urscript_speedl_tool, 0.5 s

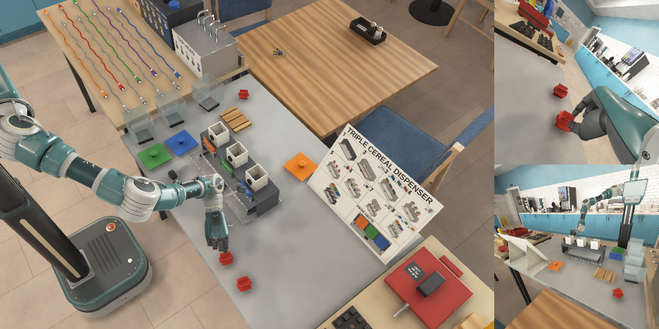R -76 1252 543, 8 94 -33, 15 -34 -93, 2, tips 15 34 124, 16 60 126, 6 43 74, -10 40 66, -21 39 60. Base. Camera 1320, 0 82 58, 100 0 0

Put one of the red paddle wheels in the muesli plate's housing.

speedl(in_tool([0.000, -0.001, 0.048, 0.00, 0.00, 0.00]), a=5)
rq_move(248)
set_thumb([0.000, 0.000, 0.000])
set_index([0.000, 0.000, 0.000])
set_middle([0.000, 0.000, 0.000])
set_ring([0.000, 0.000, 0.000])
set_little([0.000, 0.000, 0.000])
set_base([0.000, 0.000, 0.000])
